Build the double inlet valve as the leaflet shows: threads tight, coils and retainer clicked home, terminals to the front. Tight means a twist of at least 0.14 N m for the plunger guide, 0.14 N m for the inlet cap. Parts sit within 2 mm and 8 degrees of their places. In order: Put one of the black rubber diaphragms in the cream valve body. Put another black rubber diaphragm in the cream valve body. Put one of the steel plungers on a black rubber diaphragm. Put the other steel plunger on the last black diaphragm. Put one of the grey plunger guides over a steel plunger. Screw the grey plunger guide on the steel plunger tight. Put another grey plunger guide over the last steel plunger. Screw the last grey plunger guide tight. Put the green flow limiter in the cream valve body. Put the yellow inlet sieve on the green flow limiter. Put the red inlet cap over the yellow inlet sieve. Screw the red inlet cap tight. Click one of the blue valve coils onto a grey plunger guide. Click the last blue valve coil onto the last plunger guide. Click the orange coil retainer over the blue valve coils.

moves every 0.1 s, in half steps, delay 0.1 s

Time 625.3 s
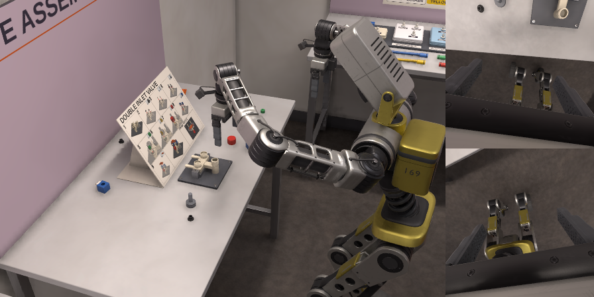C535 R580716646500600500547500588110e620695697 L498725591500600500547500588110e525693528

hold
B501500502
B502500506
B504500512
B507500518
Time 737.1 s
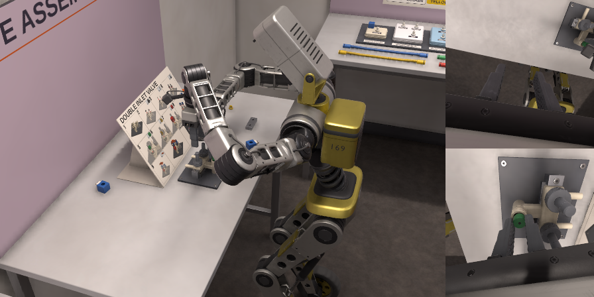C535 R486773626500600500400500509018e516724692 L477714568500600500534500594044e503692509

R502504501
hold
R498502499
R498502499
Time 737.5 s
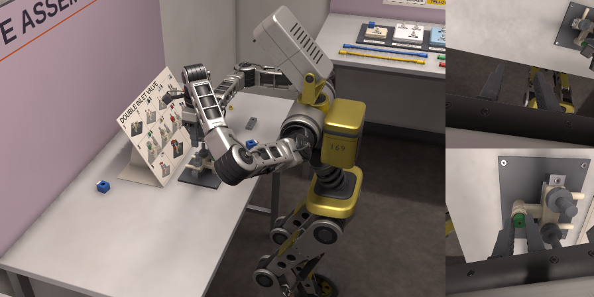C535 R486774627500600500400500509018e516724692 L477714568500600500534500594044e503692509

R499504497
R500504500
R502504501
R500506500
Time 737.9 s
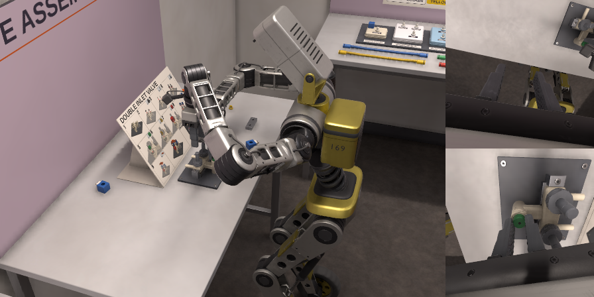C535 R486774626500600500400500509018e516724692 L477714568500600500534500594044e503692509

R500506500
R500504500
hold
hold
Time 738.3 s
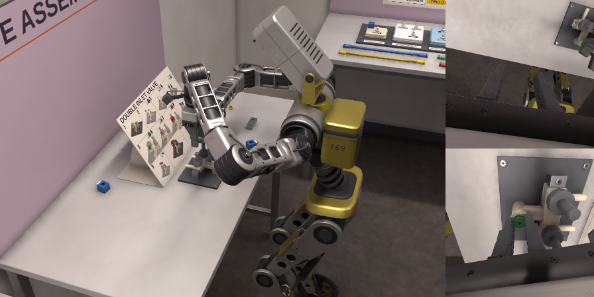C535 R486775627500600500400500509018e516725692 L477714568500600500534500594044e503692509

hold
R500500500500500500514
R500500500500500500511
hold
hold
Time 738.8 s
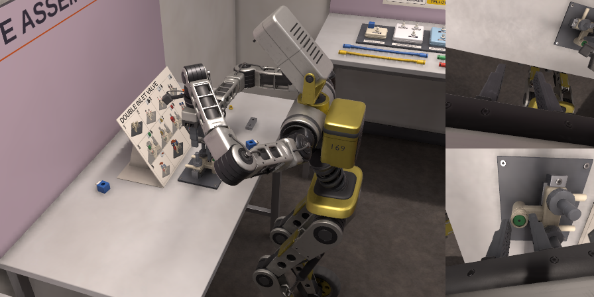C535 R486775627500600500400500509029e516725692 L477714568500600500534500594044e503692509

hold
hold
R499492502
R500482504
R503476518
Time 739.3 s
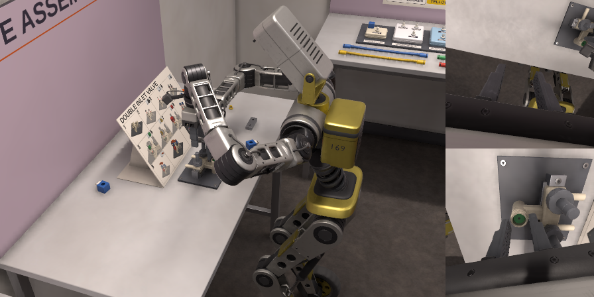C535 R486774627500600500400500509029e516725692 L477714568500600500534500594044e503692509

R505478538
R509486563500498500500
R514494587
R515498604500498500500
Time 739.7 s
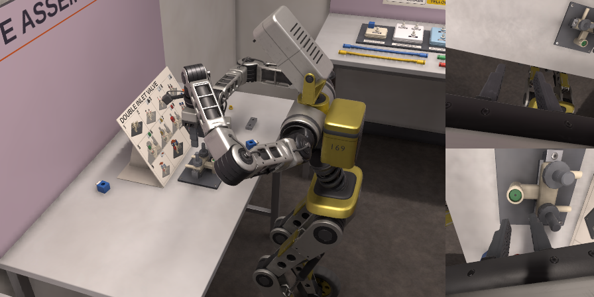C535 R488770637500600500400500508029e519723699 L477714568500600500534500594044e503692509

R515498616500498500500
R515500620
R518502620501498498500
R518502620501496498500
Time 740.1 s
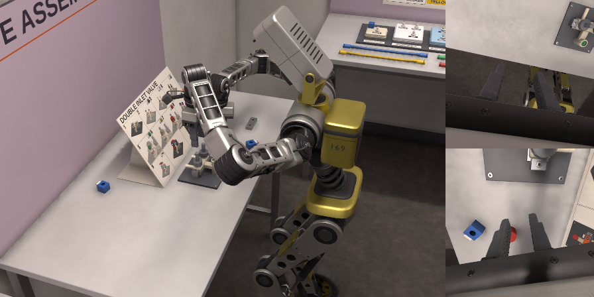C535 R491770663499600500400499507029e533723718 L477714568500600500534500594044e503692509

R518500620
R519500621500498500500
R519500621500498500500
R519500621500498500500
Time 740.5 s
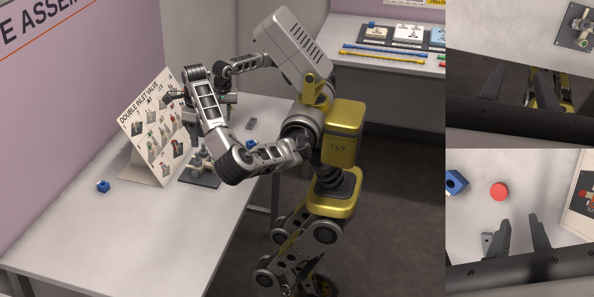C535 R495770689500600499400500505029e550724731 L477714568500600500534500594044e503692509

R517500621503496499500
R516502623
R517506621500498500500
R517520617500498500500
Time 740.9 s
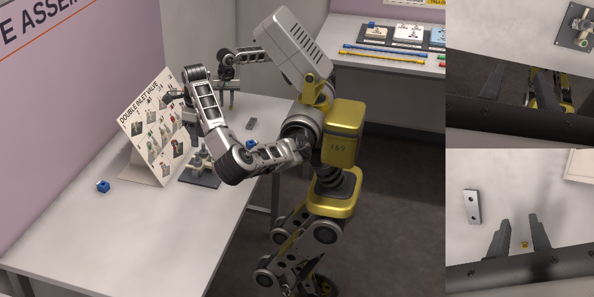C535 R499770716500600500400500503029e566724737 L477714568500600500534500594044e503692509

R516538610
R514550594502498501500
R511554572
R508544546
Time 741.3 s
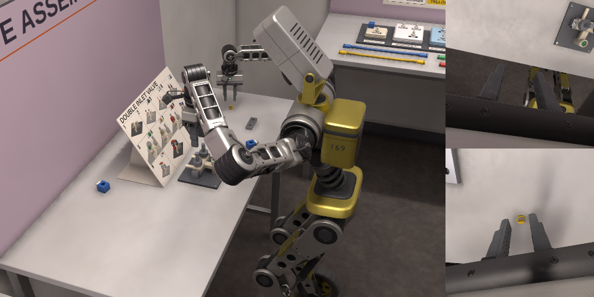C535 R502781740500600500400500501029e575726739 L477714568500600500534500594044e503692509

R502530524
R499516509
R499506502
hold
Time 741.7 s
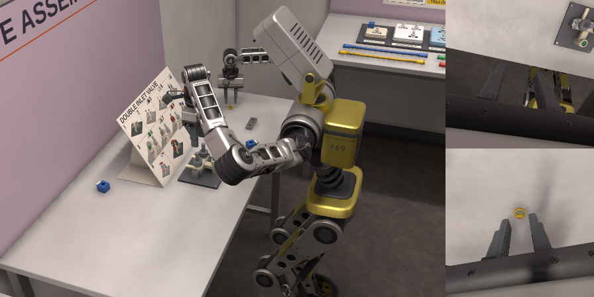C535 R503785743500600500400500501029e575727739 L477714568500600500534500594044e503692509

hold
R498502499500508500500
R499508497500518500500
R499514497501526498500
R499518497499528497500
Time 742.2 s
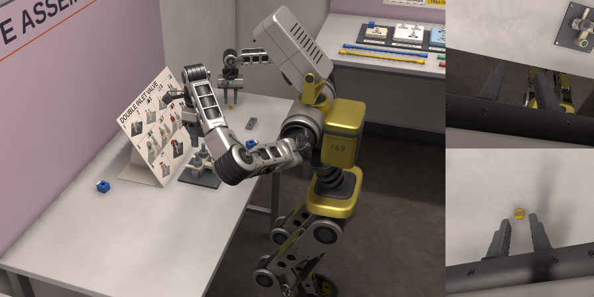C535 R502786743499600500400499508029e575728739 L477714568500600500534500594044e503692509

R499520497498518499500
R499518497500508500500
hold
R500502500
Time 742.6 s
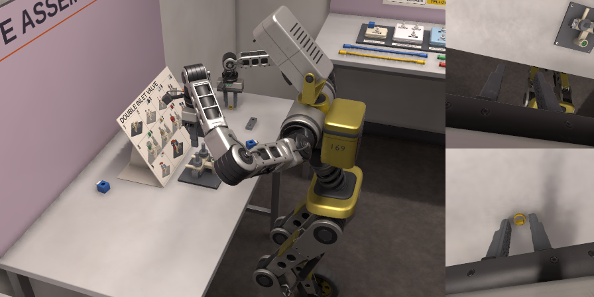C535 R502790743501600500402501522029e574729739 L477714568500600500534500594044e503692509

hold
hold
R500500500500500500471
hold
hold
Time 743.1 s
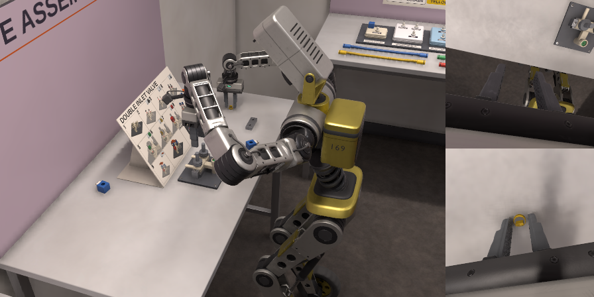C535 R502790743501600500402501522012e574729739 L477714568500600500534500594044e503692509

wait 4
R500498500
R498490499500498500500
R499482497500494500500
R499464486500484500500e501482503
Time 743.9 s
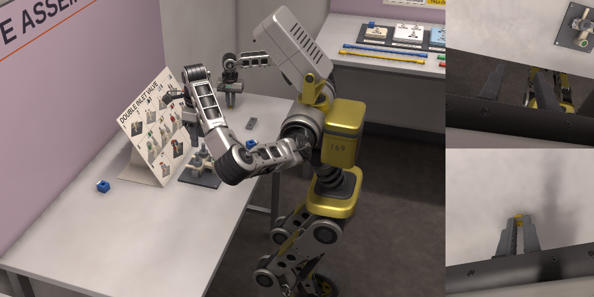C535 R502789743501600500402501521011e574729739 L477714568500600500534500594044e503692509

R496436472499468502500
R494420452500446500500
R489420433500424500500
R487436420500410500500
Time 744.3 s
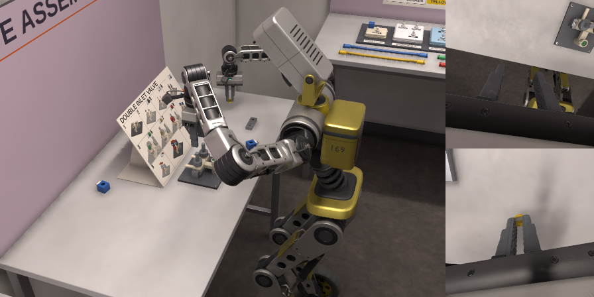C535 R501777736500600500400500496011e574725739 L477714568500600500534500594044e503693509

R487460411500402500500
R488482410500398500500
R487494409498396499500
R486500406498396499500e456496488
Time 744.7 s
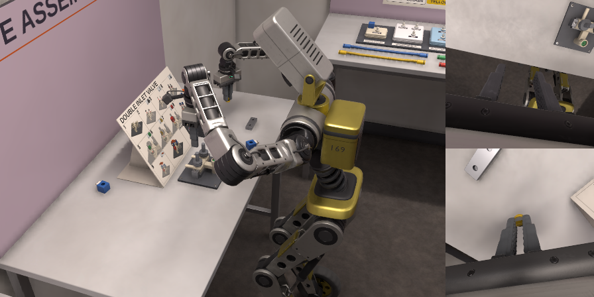C535 R499767718499600501428500431011e568723738 L477714568500600500534500594044e503693509

R486502406500396500500e454496484
R487502409500396500500e448498481
R487502409500396500500
R487500409500396500500
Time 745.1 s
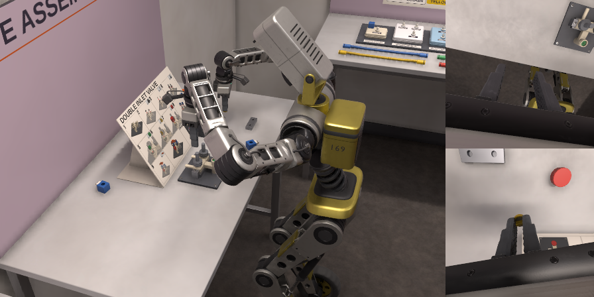C535 R496767697500600501499501400011e557722734 L477714568500600500534500594044e503692509

R487500409498396499500
R487500409498396499500
R486498410497396501500
R486498410499396502500
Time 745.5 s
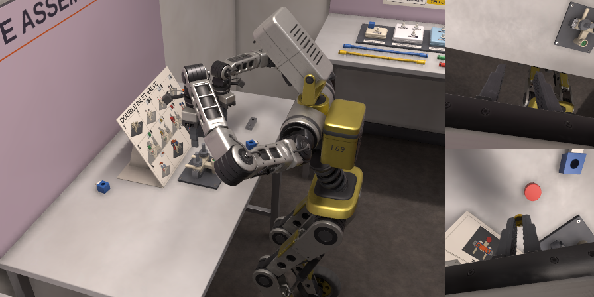C535 R493767674500600500578500437011e541723725 L477714568500600500534500594044e503692509

R487500409500396500500
R487502409500396500500
R487502409500396500500
R487500411500396500500
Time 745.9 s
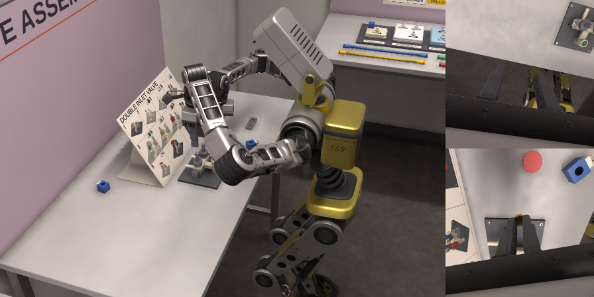C535 R490767654500600500599500511011e528723712 L477714568500600500534500594044e503692509

R487498411500396500500
R490500415497402501500
R489500424497412501500
R492506439500428500500
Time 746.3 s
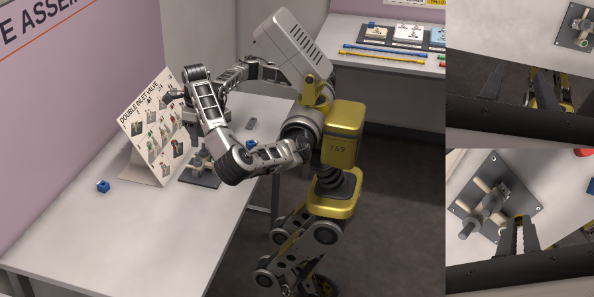C535 R488767637500600500570500571011e520722701 L477714568500600500534500594044e503692509

R494516455500448500500
R496522472499468502500
R498522487499486502500
R499516497
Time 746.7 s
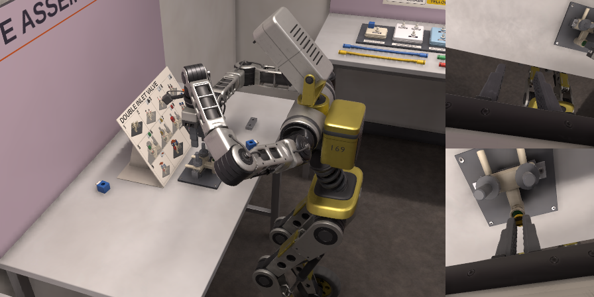C535 R486770627500600500536500593011e516723692 L477714568500600500534500594044e503692509

hold
R500500500
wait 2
R500502500
R501504498
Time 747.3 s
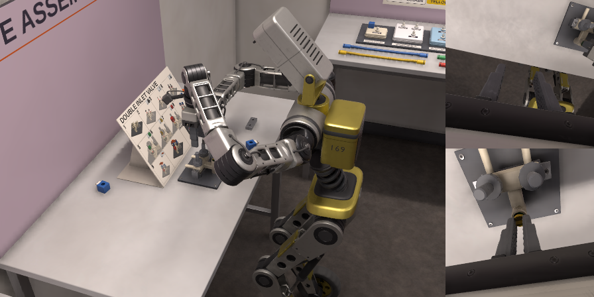C535 R486772626500600500534500594011e516724692 L477714568500600500534500594044e503692509

R501506498
R501506498
R502504501
hold
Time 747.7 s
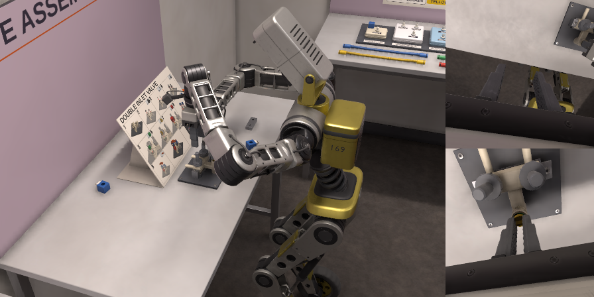C535 R486773626500600500534500594011e516725692 L477714568500600500534500594044e503692509

R499502502
hold
R498502499
R499502497
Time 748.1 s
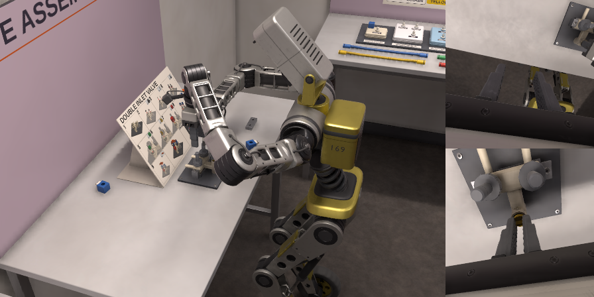C535 R486773626500600500534500594011e516725692 L477714568500600500534500594044e503692509

R501504498
R502504501
R502506501
R500508500
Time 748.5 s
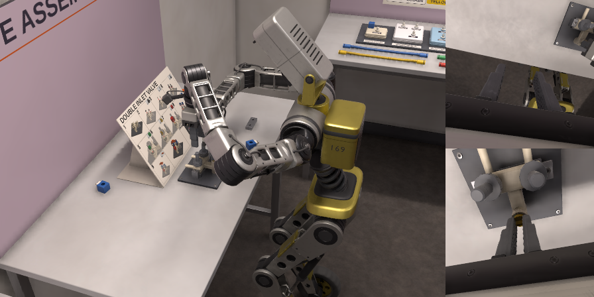C535 R486774626500600500534500594011e516725692 L477714568500600500534500594044e503692509

hold
hold
hold
R500500500500500500515 L500500500500500500504
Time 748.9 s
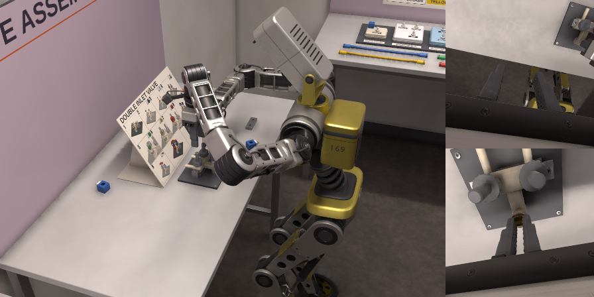C535 R486775626500600500534500594011e516726692 L477714568500600500534500594044e503692509

R500500500500500500511
hold
hold
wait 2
R502494501
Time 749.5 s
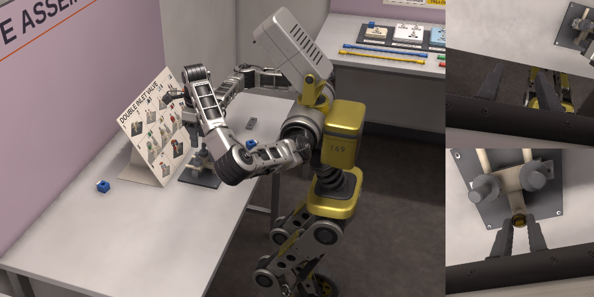C535 R486775626500600500534500594022e516726692 L477714568500600500534500594048e503692509

R502484504
R507464516 L501502505500496500500
R516442532 L504510514500490500500
R528422551e523450548 L509520531498478499500
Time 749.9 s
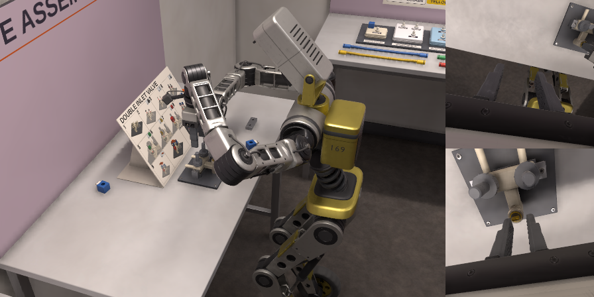C535 R488767630500600500534500594022e518722695 L477715569500600500531500595048e503692509

R539412572e539430567 L513532552500464500500
R548408589e556424577 L517544573500450500500
R553406599501500498500e572424582 L520556591500438500500
R556406605e589422578 L523562602500430500500
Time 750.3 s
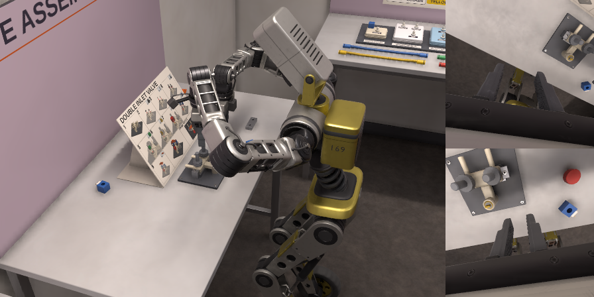C535 R497750645499600500534500594022e525710707 L480723581500600499502501600048e500689514

R556406605e599430572 L527564607502426501500
R556408605e608438561 L527564607502424501500
R556406605e616440548 L526562609502426501500
R558414606e617452539 L526564609503426499500
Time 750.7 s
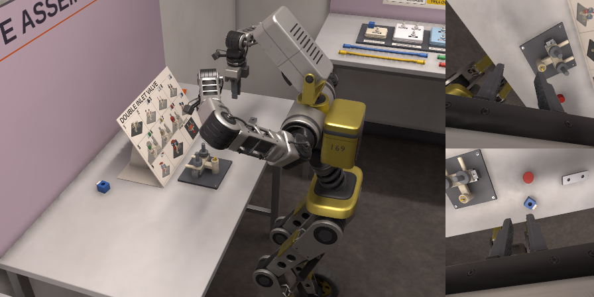C535 R509730668499600500534500594022e546695723 L485737604500600499448501586048e493679530

R558428606e614466530 L527564607503424499500
R555448604e606484525 L526562609502424501500
R553470603e596504522 L525562608502426501500
R547486593e580516517 L524562609502426501500
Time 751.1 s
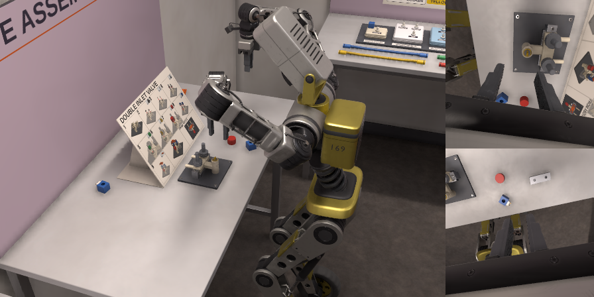C535 R522715694500600500534500594022e576689732 L492753631500600499408501538048e490673563

R540496577e564520514 L525562610502426501500
R529500557e543518509 L526562609502426501500
R518500536e526512506 L525562608502426501500
R509500519e512506503 L523562607503428502500e527544611
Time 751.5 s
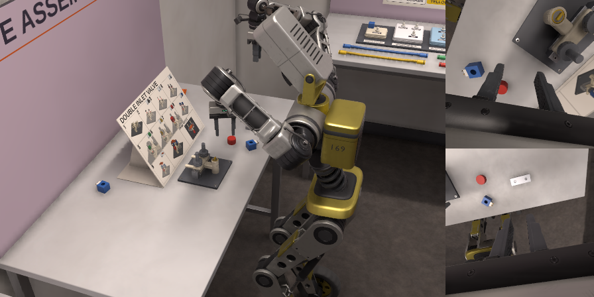C535 R529715706500600500534500594022e586692734 L497765651500600499401500490048e493675585

Re506502501 L523558602503430502500e516564595
L523554588502440501500e505576575
L515548569502454501500e501572554
L508540546502470501500e499558534
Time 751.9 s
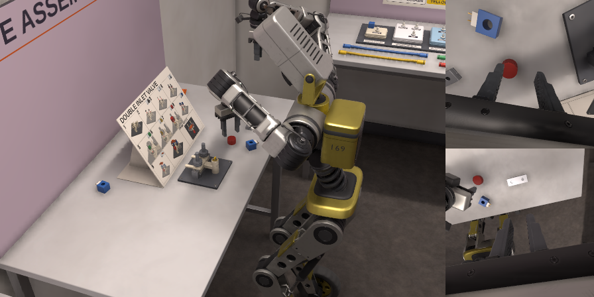C535 R529715708500600500534500594022e587693735 L502779673500600499419500442048e496692608

L504530525502484501500e497540517
R500500500 L501518510502492501500e496522507
Le497508501
hold
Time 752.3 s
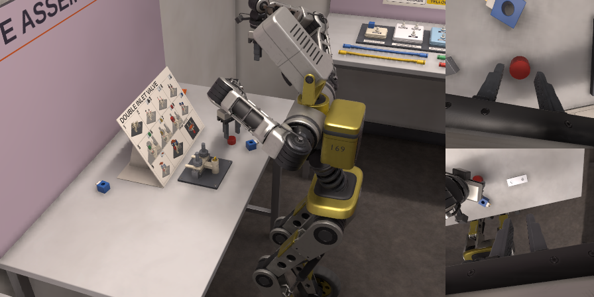C535 R529715708500600500534500594022e587693735 L503783676500600500424500435048e496698611

L500500500
hold
L497504501500502500500
L497512501
L497522501500502500500e490524501
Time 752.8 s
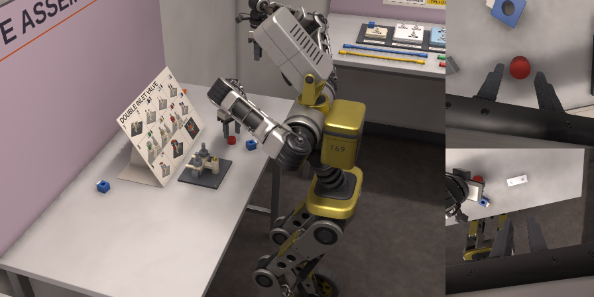C535 R529715708500600500534500594022e587693735 L502783676500600500423500436048e496698611

L497530501500502500500e484536500
L497530501500502500500e485536498
L499522502e490528497
L500514500
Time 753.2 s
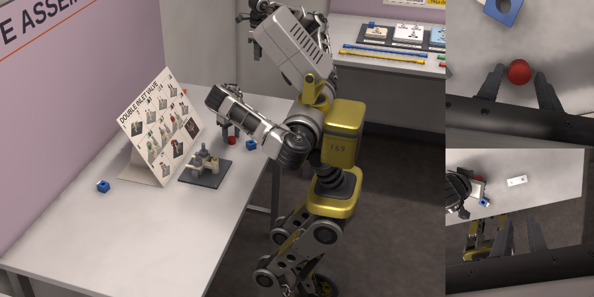C535 R529715708500600500534500594022e587693735 L502790676500600500422500437048e493706611

hold
hold
hold
L500500500500500500460
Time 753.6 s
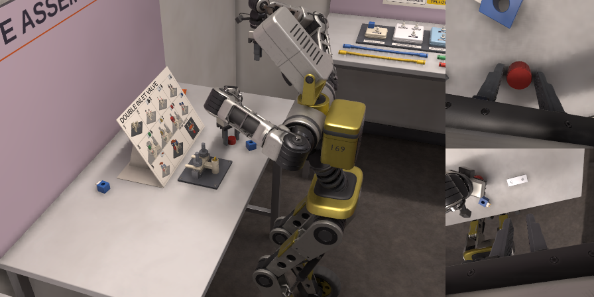C535 R529715708500600500534500594022e587693735 L502791676500600500422500437048e493707611

L500500500500500500460
L500500500500500500467
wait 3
L500498500
L499490497500498500500
L498476492500494500500
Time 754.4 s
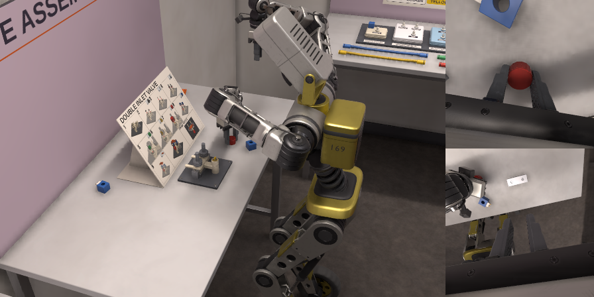C535 R529715708500600500534500594022e587693735 L502791676500600500422500437032e493707611

L493456480500480500500
L486438461500464500500
L479428437501444498500
L474426418501428498500
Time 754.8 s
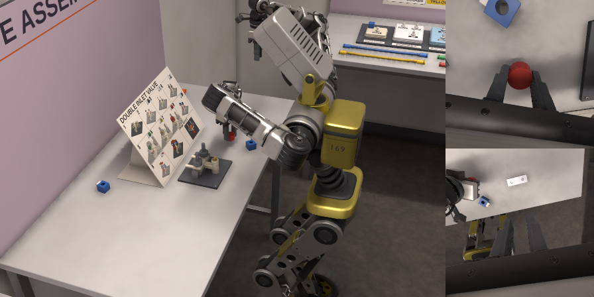C535 R529715708500600500534500594022e587693735 L500782672500600500433500426032e491699605

L468442405498414499500
L464464395497404498500
L464482393498400499500
L467494395498402499500
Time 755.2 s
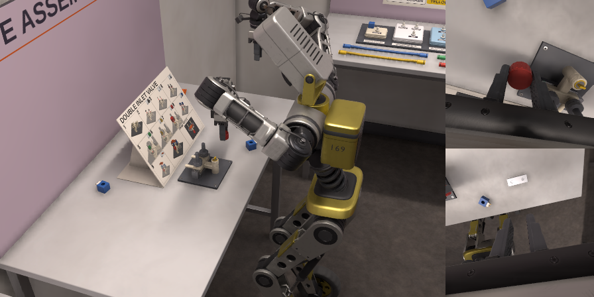C535 R529715708500600500534500594022e587693735 L494769652500600501489501401032e487684586

L472500407498416499500e509460429
L476502423498430499500e512468444
L484512444498448499500e506484462
L489524463500466500500e495504476
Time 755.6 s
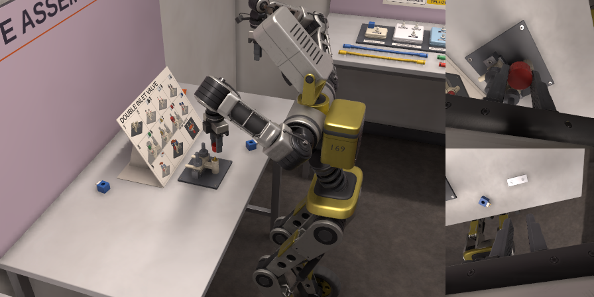C535 R529715707500600500534500594022e587693735 L488768631500600501551500414032e489675570

L492524482500484500500e488514488
L497518494e487516495
Le491510499
hold
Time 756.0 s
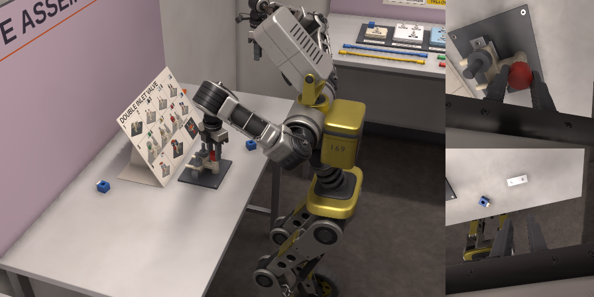C535 R529715708500600500534500594022e587693735 L486773626500600501564500423032e487677566

hold
hold
L502502501500506500500
L502504501500514500500
